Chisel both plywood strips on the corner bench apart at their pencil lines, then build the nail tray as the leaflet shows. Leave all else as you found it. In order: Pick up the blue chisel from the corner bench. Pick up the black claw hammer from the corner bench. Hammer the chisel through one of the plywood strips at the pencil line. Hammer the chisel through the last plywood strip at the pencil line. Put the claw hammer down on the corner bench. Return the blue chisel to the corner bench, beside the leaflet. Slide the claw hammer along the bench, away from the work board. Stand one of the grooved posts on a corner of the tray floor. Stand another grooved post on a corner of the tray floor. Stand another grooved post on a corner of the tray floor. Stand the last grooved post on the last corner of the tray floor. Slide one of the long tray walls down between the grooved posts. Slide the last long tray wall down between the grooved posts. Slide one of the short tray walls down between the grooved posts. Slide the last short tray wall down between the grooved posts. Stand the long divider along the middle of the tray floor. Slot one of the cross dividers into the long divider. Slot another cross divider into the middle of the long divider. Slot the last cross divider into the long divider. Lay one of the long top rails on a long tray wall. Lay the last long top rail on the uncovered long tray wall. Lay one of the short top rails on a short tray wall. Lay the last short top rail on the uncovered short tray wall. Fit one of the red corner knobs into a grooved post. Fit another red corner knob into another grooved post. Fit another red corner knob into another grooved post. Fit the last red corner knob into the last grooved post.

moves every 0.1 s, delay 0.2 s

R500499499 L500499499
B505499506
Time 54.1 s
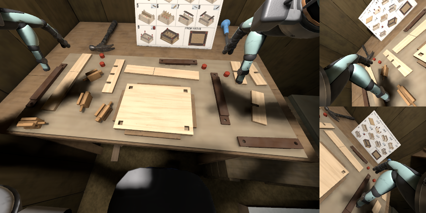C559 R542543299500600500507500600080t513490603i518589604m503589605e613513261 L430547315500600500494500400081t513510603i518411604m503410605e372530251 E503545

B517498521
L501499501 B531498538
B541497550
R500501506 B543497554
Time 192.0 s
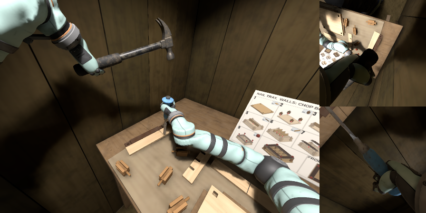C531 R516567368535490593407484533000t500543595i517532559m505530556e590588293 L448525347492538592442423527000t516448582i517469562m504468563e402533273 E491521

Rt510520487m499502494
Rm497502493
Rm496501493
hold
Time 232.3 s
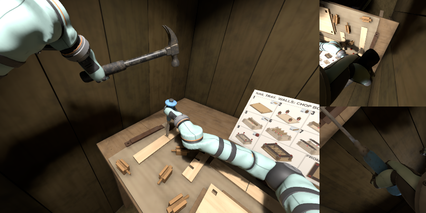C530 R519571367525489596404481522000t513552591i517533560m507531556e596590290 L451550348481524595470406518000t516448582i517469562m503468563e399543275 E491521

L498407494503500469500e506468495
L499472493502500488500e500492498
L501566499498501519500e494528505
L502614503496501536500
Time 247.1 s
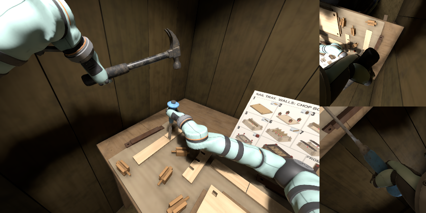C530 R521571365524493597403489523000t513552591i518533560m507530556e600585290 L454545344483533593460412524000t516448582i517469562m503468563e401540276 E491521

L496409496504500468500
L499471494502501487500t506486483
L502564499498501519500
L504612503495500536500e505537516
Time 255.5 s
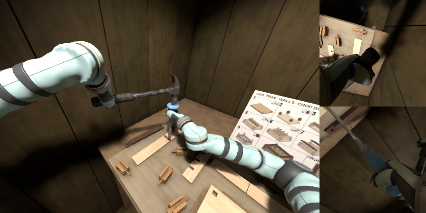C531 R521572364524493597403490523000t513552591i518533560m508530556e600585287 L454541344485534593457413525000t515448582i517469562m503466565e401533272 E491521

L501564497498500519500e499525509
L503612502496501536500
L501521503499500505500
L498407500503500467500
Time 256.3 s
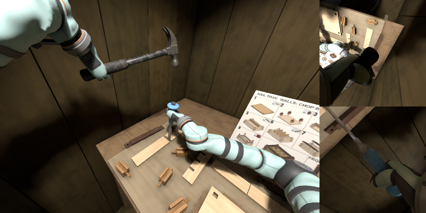C530 R521572364524493597403490523000t514552591i518533560m508530556e600585288 L454524344490534593442422523000t516448582i517469562m503468563e401531272 E491521

L501522503498500505500
L498406500503499467500
L497406493504500468500
L499469491503501487500
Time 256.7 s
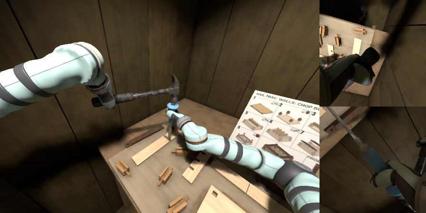C531 R521572364524493597403490523000t514552591i518533560m508530556e600585287 L454534345487535593451417525000t516448582i517469562m503466565e401533271 E491521

L501564497498501519500
L503612502495500536500
L501521503499499505500e503510506
L499406499504499467500
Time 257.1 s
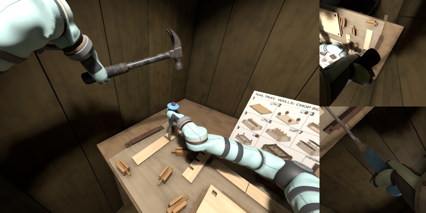C530 R521572364524492597403490523000t514552591i518533560m508530556e600586290 L454544345484534593460412525000t516448582i517469562m503467563e401539276 E491521

L497407493504500468500t506486483
L499469491502501488500
L501564497498501519500
L503612502495500536500
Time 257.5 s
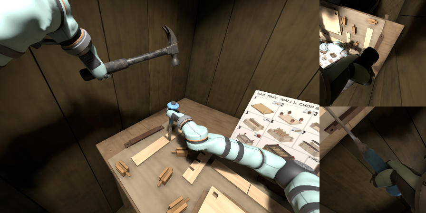C530 R521572364524493597403490523000t514552591i518533560m508530556e600585288 L454524344490535593441422523000t516448582i517469562m503468563e401531272 E491521

L501520503499500505500m500501496
L499406500504500468500m500502494
L497406493504500468500
L499471491502500487500
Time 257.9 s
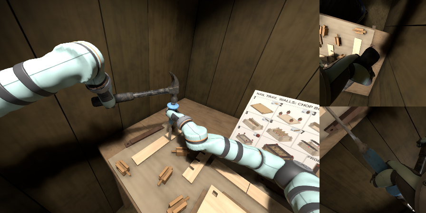C531 R521572363524493597403490523000t514552591i518533560m508530556e600585287 L454533344487535593451416524000t516448582i517469562m503466565e401532271 E491521

L501565497498501519500t505486483
L503612502495501536500
L501521503498500505500
L499407500504499468500
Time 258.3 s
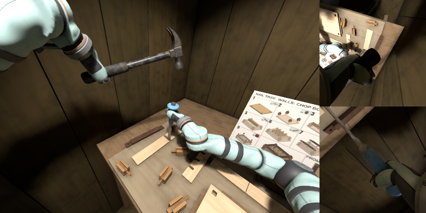C530 R521572364524492597403490523000t514552591i518533560m508530556e600586289 L454544345484534593460412525000t516448582i517469562m503468563e401539276 E491521

L497407493504500468500
L499470491502500487500
L501565497498500519500
L503613502495500536500
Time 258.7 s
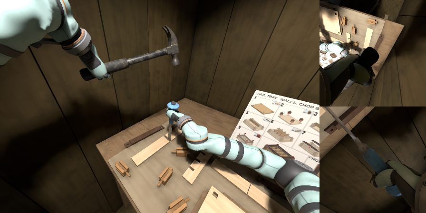C530 R521572364524492597403490523000t514552591i518533560m508530556e600585289 L454525344491535593442422523000t516449582i517469562m503468563e401531272 E491521

L501522503499500506500
Re498499501 L498406500504500468500e504474493
L497406493504500468500e504475494
L499471491502501487500t506486483e500497500
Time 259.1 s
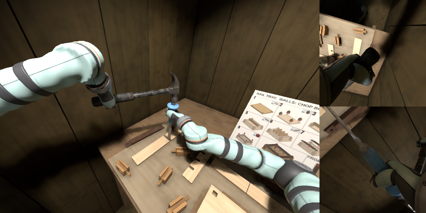C531 R521572364524493597403490523000t514553591i518533560m508530556e600585287 L454533344487535593451416524000t516448582i517469562m503466565e401532272 E491521

L501565498498501519500t506486483
L503613502495500536500
L501522502499500505500
L499406499504500467500t505486483
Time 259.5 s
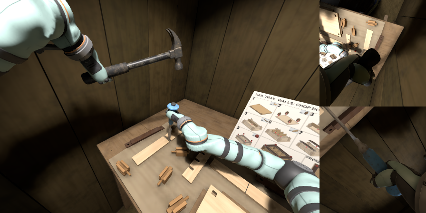C530 R521572365524492597403490523000t514553591i518533560m508530555e600586290 L454544345484534593460412525000t516449582i517469562m503468563e401540276 E491521

L497406494504500468500
L498458492
hold
L500499501500500497500
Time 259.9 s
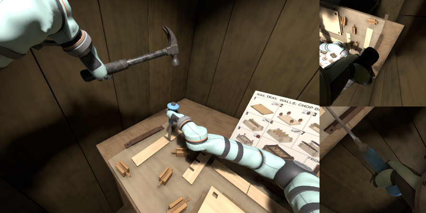C530 R521572364524493597403490523000t514553591i518533560m508530555e600586288 L454524344491534593441423523000t516448582i517469562m503468563e401531272 E491521

hold
hold
hold
R500494497 L501495491502501497500
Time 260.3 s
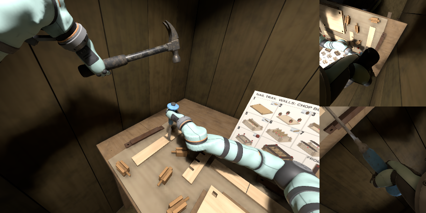C530 R521572364524493597403490523000t514553591i518533560m508530555e600585288 L454524345491535593441422523000t516448582i517469562m503467564e401530272 E491521

R500491498 L501495489
R499489498500500499500
R499490498499501499500 L500497496
R499494499
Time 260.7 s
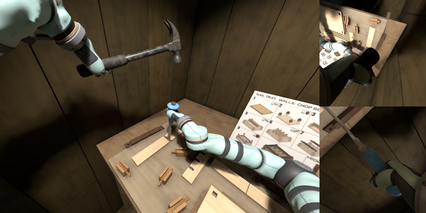C530 R521571364524492597403490523000t514553591i518533560m508530555e600584289 L454524342491533594442421523000t516448582i517469562m503467564e400530271 E491521

R499499499
R499502498
R500503498
R500503498
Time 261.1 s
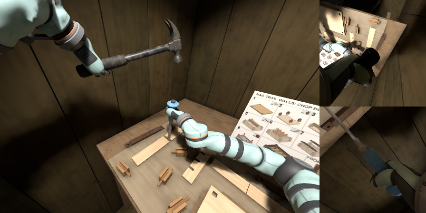C530 R521570364525493597403491524000t514553591i518533560m508530555e600584289 L454524342491533594442421523000t516448582i517469562m503467564e400530271 E491521

R500503498
hold
R500499498499500500500
hold
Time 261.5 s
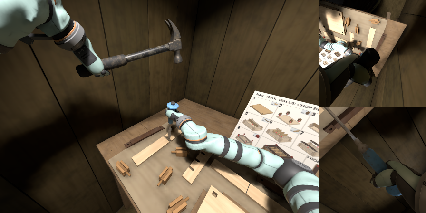C530 R521572364525493597403491524000t514553591i518533560m508530555e600585289 L454524342491533594442421523000t516448582i517469562m503467564e400530271 E491521

hold
R500494498 L499497498
R500491498 L498497498
R499490497
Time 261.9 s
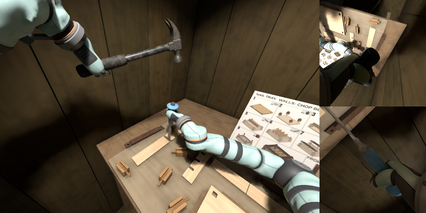C530 R521572364525494597403491524000t514553591i518533560m508530555e600585289 L454524342491533594442421523000t516448582i517469562m503467564e400530271 E491521

R499491497500500499500
R499495497
R499499498
R500502498
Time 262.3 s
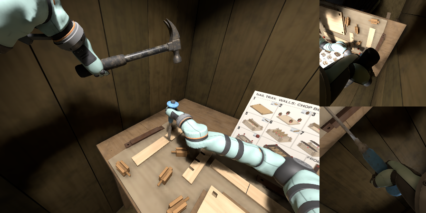C530 R520569364524493597403492524000t514553591i518533560m508530555e600583289 L454524342491533594442422523000t516448582i517469562m503467564e400530271 E491521

R500503498
R500503498
R500503498
R500501498
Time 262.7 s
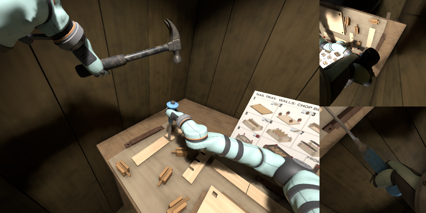C530 R520571363524493597403492524000t514553591i518533560m508530555e600584289 L454524342491533594442422523000t516448582i517469562m503467564e400530271 E491521

hold
hold
R500494499 L499497498500499495500
R500491498
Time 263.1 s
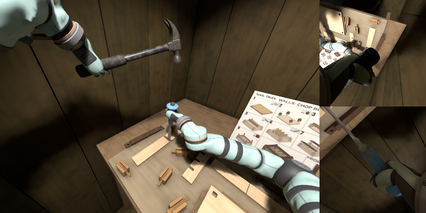C530 R520572363524493597403492524000t514553591i518533560m508530555e600585289 L454524342491533594442421523000t516448582i517469562m503467564e400530271 E491521

R499491497 L499497498
R498493496
R498496497
R499499498
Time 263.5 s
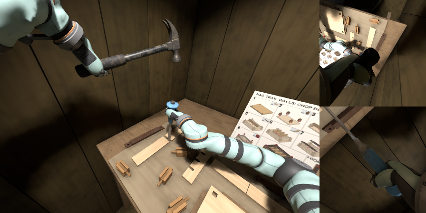C530 R520570363524493597403492524000t514553591i518533560m508530555e599584289 L453524342491534594442422523000t516448582i517469562m503467564e400530271 E491521

R500502498
R500503498
R500503498
R500503498
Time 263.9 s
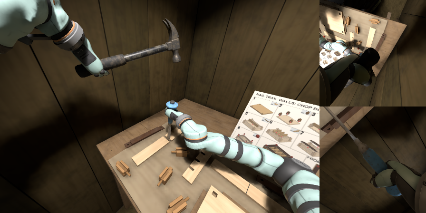C530 R520570363524493597403492524000t514553591i518533560m508530555e599585289 L453524342491534594442422523000t516448582i517469562m503467564e400530271 E491521

hold
hold
R499498498
hold
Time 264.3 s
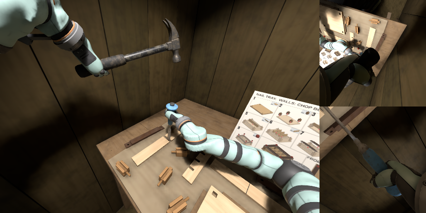C530 R520572363524493597403492524000t514553591i518533560m508530555e599586289 L453524342491534594442422523000t516448582i517469562m503467564e400530271 E491521

hold
R500497498 L500496497
R500494498 L502495491
R500490498 L504493483501500497500
R500485497500499501500 L507488470500500499500
R500481495500497501500e505486503 L510484458500500500500
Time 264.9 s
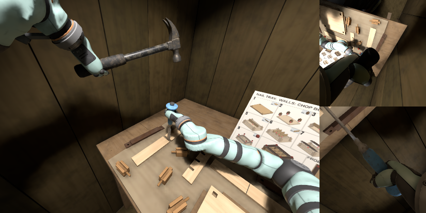C530 R520570363524493597403492524000t514553591i518533560m508530555e599585289 L454523338490534594443421522000t516448582i517469562m503467564e399529269 E491521

R500483492500492500500 L512484453500501501500
R500488489500487500500 L511485455499501500500
R500492487500483500500 L509487466499500499500
R500494486500481500500 L506491479
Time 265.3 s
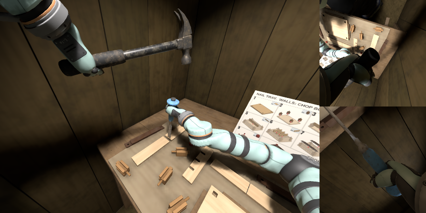C530 R519564360510493599401491509000t514553591i518533560m508530555e604578288 L459517319489533594448418523000t516448582i517469562m503467564e397520263 E491521

R500496487500481500500 L502495490
R499496487500481500500 L499496496500500496500
R499496486500480500500 L499497498
R499495486500480500500
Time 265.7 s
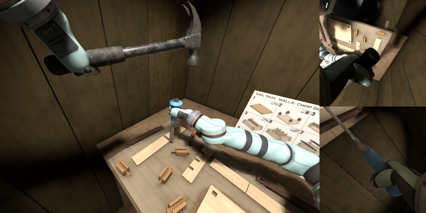C530 R518563355485493599402491485000t514553591i518533560m508530555e612573282 L460516316488533594449417523000t516448582i517469562m503467564e397517261 E491521

R499495486500480499500
R499494487500480499500
R499495487500480500500
R498496487500480500500
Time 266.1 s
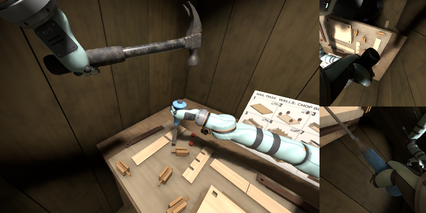C530 R517561349457493590410492457000t514553591i518533560m508530555e616569278 L460516316488533594449417523000t516448582i517469562m503467564e397517261 E491521

R498496488500481500500
R498495488500481500500
R498495487500480500500
R498495487500480500500
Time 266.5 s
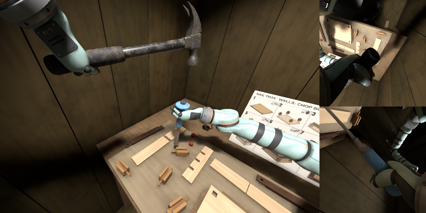C530 R515560343433493574426492433000t514553591i518533560m508530555e616568278 L460516316488533594449417523000t516448582i517469562m503467564e397517261 E491521

R498495487500480499500
R497496488500480499500
R497496488500481500500
R497495488500481500500 L499497498500500496500
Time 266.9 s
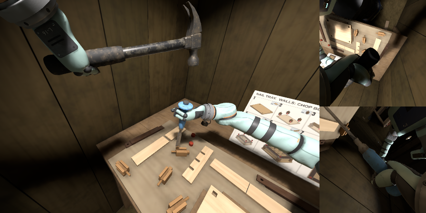C530 R514559338414493551449492414000t514553591i518533560m508530555e613567283 L460516316488533594449417523000t516448582i517469562m503467564e397517261 E491521

R496495488500480499500
R496495488500480499500
R496495488500480500500
R496495488500481500500
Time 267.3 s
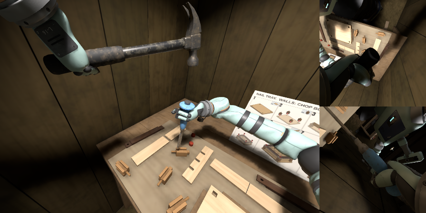C530 R513558332403493525476492403000t514553591i518533560m508530555e606567288 L460516316488534593449417524000t516448582i517469562m503467564e398517261 E491521

R495496487500481499500
R495496487500480499500
R495495488500481500500
R495495489500483500500
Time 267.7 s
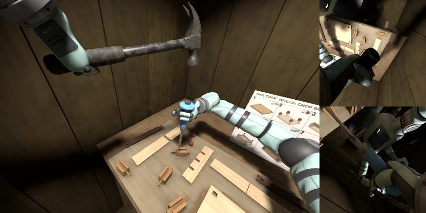C530 R512556326400493496505492400000t514553591i518533560m508530555e598567295 L460516316488534593449417524000t516448582i517469562m503467564e398517261 E491521

R496496491500487500500
R497497493501492499500
R499497495501496499500
hold
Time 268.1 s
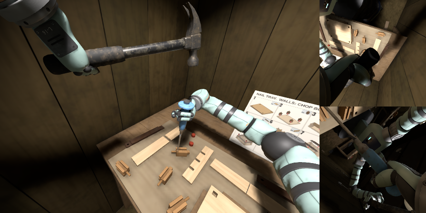C531 R510555323403493476525492403000t514553591i518533560m508530555e590566299 L460516316488534593449417524000t516448582i517469562m503467564e398517261 E491521

hold
R499499498
hold
B500500493
B499499479
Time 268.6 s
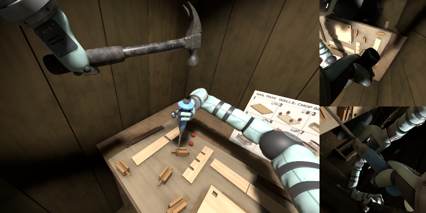C530 R510555323403493475525492404000t514553591i518533560m508530555e590566299 L460516316488534593449417524000t516448582i517469562m503467564e398517261 E491521

B498498465
B498497453
B498497442
R502498498 L502497498501500496500 B497497434
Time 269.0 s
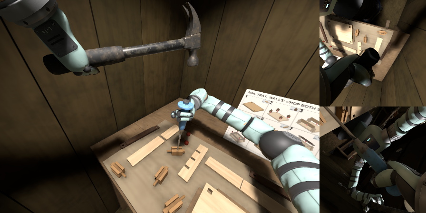C530 R510555322403494475525492404000t514553591i518533560m508530555e590566299 L460516316488534593449417524000t516448582i517469562m503467564e398517261 E491521

B497496429
B497496428
B497496431
L500497497502500496500 B498497436
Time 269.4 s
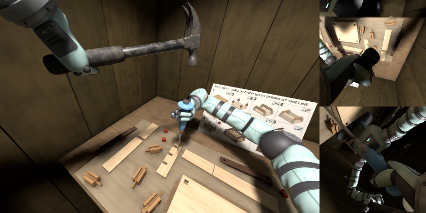C531 R510555322403493475525492404000t514553591i518533560m508530555e593566296 L460516316488534593449417524000t516448582i517469562m503467564e400517263 E491521

B498497444
B498498455
L499497497501500496500 B499498469
L498497497 B499499483
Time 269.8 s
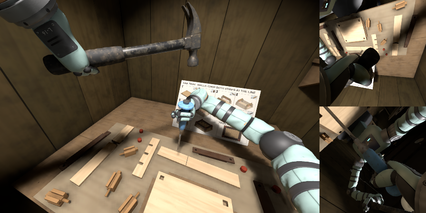C531 R510555323403493475525492404000t514553591i518533560m508530555e589566299 L460516316488533594449417523000t516448582i517469562m503467564e397517261 E491521

L498498498502500498500 B500501511
B501502526
B501501520
hold
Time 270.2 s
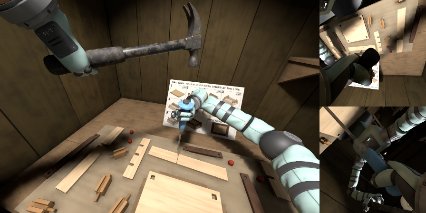C530 R510555323403493475525492404000t514553591i518533560m508530555e587566300 L460515316487531594452415521000t516448582i517469562m503467564e396517260 E491521

hold
hold
hold
hold
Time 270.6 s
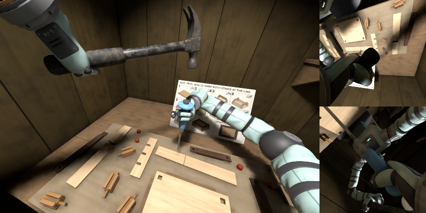C531 R510555322403493475525492404000t514553591i518533560m508530555e590566299 L460516316487531594451415522000t516448582i517469562m503467564e398517261 E491521

hold
hold
hold
hold
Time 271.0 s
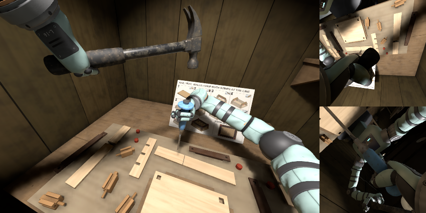C530 R510555323403493475525492404000t514553591i518533560m508530555e590566299 L460516316487531594451415522000t516448582i517469562m503467564e398517261 E491521

L501498498502500498500
L500498498
hold
hold
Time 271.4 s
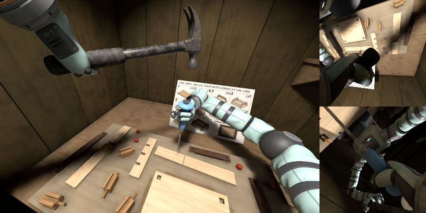C530 R510555323403493475525492404000t514553591i518533560m508530555e590566299 L460516316487530595453414521000t516448582i517469562m503467564e398517261 E491521

hold
hold
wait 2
R513509488500503500500 L506504492500500492500
R524520480500506499500 L513510486499500488500
